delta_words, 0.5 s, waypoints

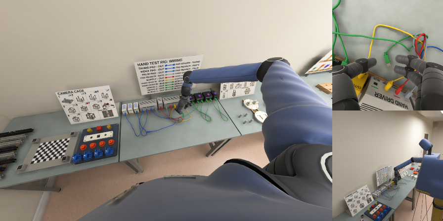R 151 829 642, 0 100 -1, -77 -1 -64, 43, tips 0 -39 165, 15 27 160, -15 26 160. Base. Head -12 52. Camera 883, 0 79 61, 100 0 0

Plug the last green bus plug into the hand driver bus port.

R down 11 away 1 tipaway 0 close 13t500511493i500496500m500497499 B500500500
